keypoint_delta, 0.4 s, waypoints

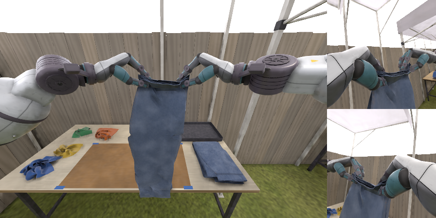R 73 73 431, -77 57 29, -28 -71 65, 1, tips 15 45 154, 26 65 155, 6 67 156. L -69 72 432, 77 57 29, -28 71 -65, 1, tips 21 -44 154, 31 -65 156, 6 -64 155. Base. Head 0 24. Camera 1578, 0 41 91, 100 0 0

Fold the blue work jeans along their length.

R502543547498499499501506494t509533488i503480492m500489494 L498543548502498499500505494t504470489i498519492m500509495 B500500500
